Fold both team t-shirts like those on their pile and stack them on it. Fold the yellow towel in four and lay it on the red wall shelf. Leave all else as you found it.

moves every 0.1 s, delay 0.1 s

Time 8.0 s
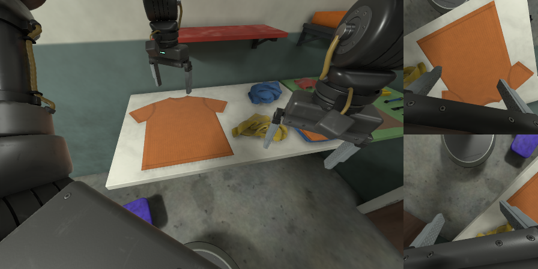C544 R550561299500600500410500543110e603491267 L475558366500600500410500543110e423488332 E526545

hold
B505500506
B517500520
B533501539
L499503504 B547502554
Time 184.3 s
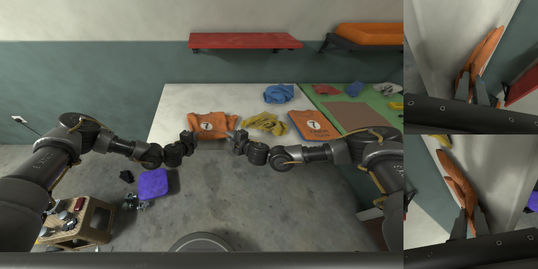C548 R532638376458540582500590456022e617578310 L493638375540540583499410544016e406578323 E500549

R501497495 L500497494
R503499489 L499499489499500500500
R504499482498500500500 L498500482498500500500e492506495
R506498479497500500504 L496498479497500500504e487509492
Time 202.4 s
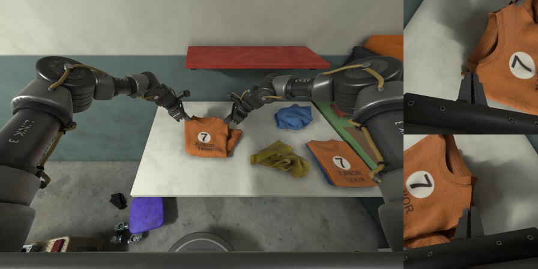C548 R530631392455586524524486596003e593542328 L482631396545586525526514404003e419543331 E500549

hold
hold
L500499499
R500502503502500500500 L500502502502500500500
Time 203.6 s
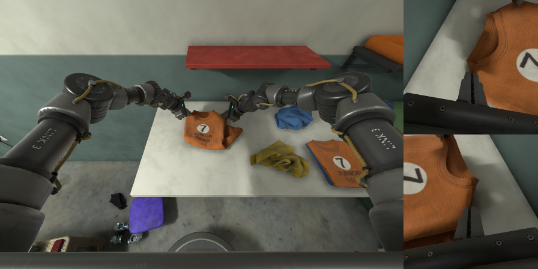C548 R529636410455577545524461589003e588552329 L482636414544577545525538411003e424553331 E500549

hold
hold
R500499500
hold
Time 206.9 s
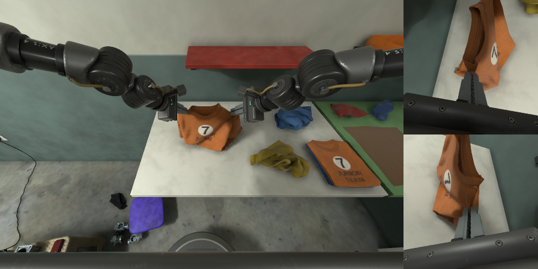C548 R530592364454572551499442582003e616515309 L483592366546572552501558418003e397513316 E500549

B471500500
B462500500
B466500500
B479500500
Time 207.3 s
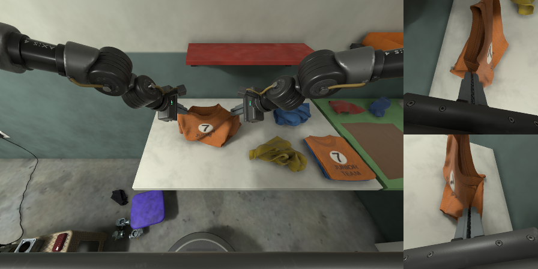C548 R530593364453573551499442582003e615515308 L483593366546573551501557418003e397513315 E500549

hold
hold
hold
hold
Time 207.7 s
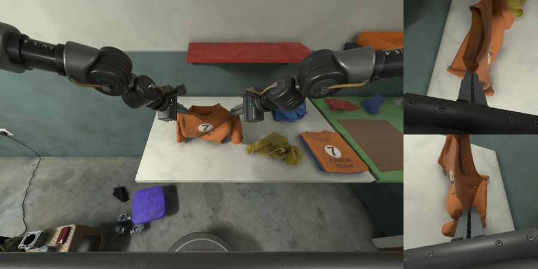C548 R530593364454572551499442582003e615515308 L483592366546573552501558418003e397513316 E500549

hold
hold
hold
hold
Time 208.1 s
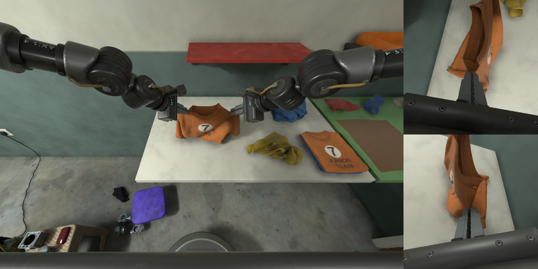C547 R530592365454572551499442581003e615515310 L483592366546572552501558419003e397513317 E500549

hold
hold
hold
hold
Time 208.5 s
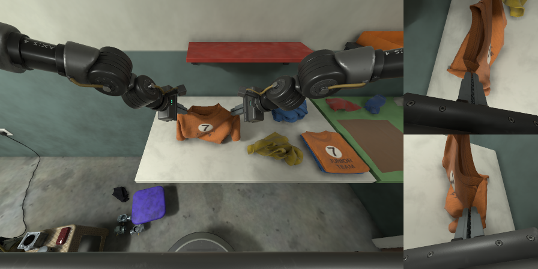C548 R530592364453572551499442582003e615515309 L483592366546572552501558418003e397513316 E500549

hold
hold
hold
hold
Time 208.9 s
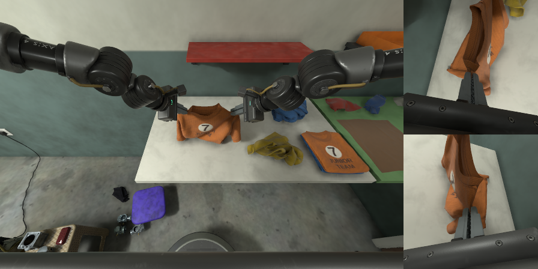C548 R530592364454572551499442582003e615515309 L483592366546573552501558418003e397513316 E500549

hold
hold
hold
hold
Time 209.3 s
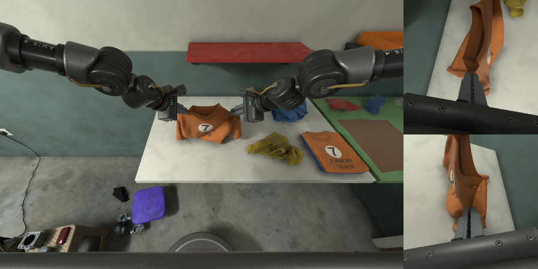C548 R530592364454572551499442582003e615515309 L483592366546572552501558418003e397513316 E500549

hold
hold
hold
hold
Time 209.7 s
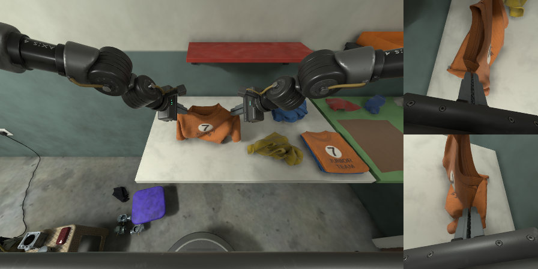C548 R530592364454572551499442582003e615515309 L483592366546572552501558418003e397513316 E500549

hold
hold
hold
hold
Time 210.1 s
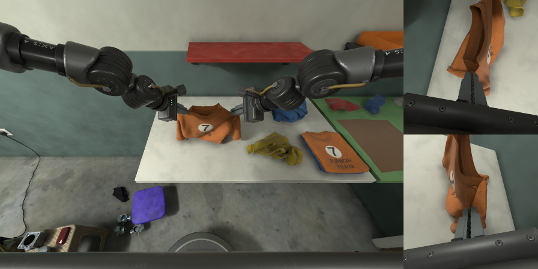C548 R530592364454572551499442582003e615515309 L483592366546572552501558418003e397513316 E500549

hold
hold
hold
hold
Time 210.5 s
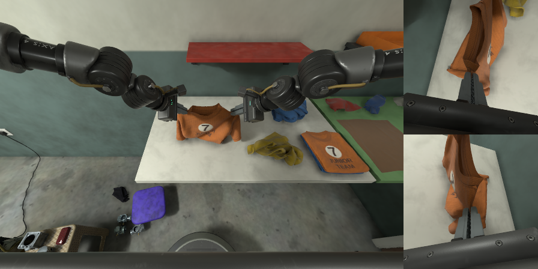C548 R530592364454572551499442582003e615515309 L483592366546572552501558418003e397513316 E500549

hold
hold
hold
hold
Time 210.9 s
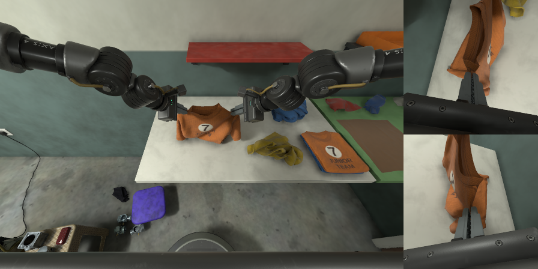C548 R530592364454572551499442582003e615515309 L483592366546572552501558418003e397513316 E500549

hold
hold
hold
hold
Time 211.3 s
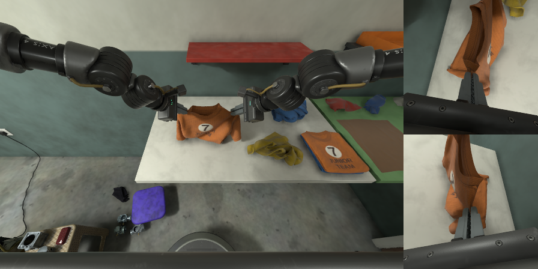C548 R530592364454572551499442582003e615515309 L483592366546572552501558418003e397513316 E500549

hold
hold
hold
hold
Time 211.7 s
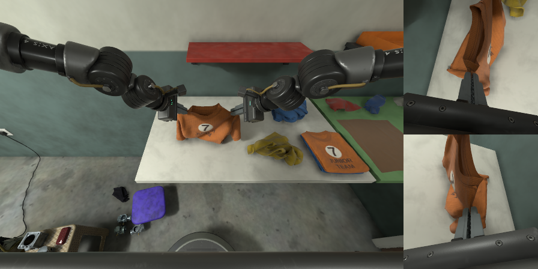C548 R530592364454572551499442582003e615515309 L483592366546572552501558418003e397513316 E500549

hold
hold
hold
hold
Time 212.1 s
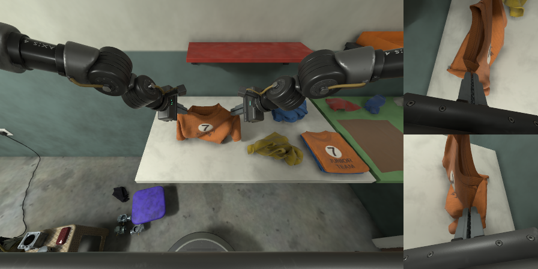C548 R530592364454572551499442582003e615515309 L483592366546572552501558418003e397513316 E500549

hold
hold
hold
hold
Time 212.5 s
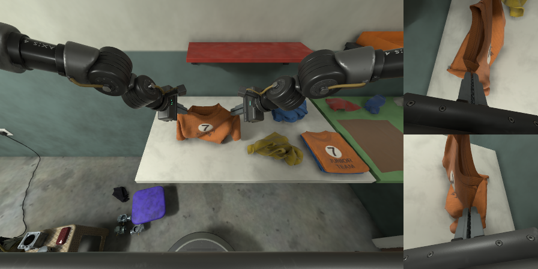C548 R530592364454572551499442582003e615515309 L483592366546572552501558418003e397513316 E500549

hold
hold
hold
R499501493499500499500 L500502491499500501500
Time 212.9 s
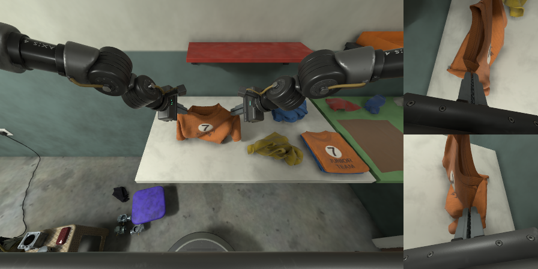C548 R530592364454572551499442582003e615515309 L483592366546572552501558418003e397513316 E500549

R499503484497499499500 L500504481497501501500
R498508474495499498500 L500507471495501502500
R499513469494499497500 L499510466494502503500
R500518466494498497500 L499515463494502503500
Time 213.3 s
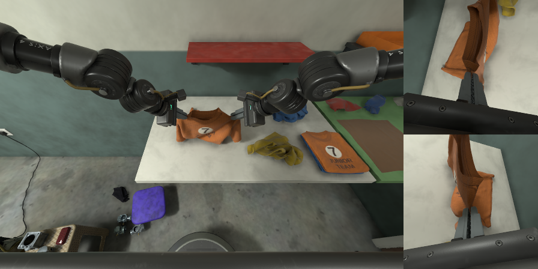C548 R529594358454575547498446584003e615514309 L483594358545575548499554416003e397512316 E500549

R502521465493498497500e496500502 L499520464493502503500e507498502
R501524466493497497500 L500523465493502503500
R501525468493497496500 L500524467493503504500
R501527469493496496500 L499526468493504503500
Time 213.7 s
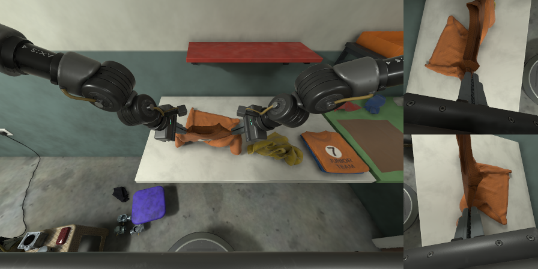C548 R530603345456581539493453588003e614514310 L482602344543581540495547412003e399511317 E500549

R500528471493497497500e499521510 L498529471493504503500
R499530473494497497500e497525512 L497531473494503503500
R498531474494497497500 L497532475494503503500
R499532476494496497500 L498533476494503503500
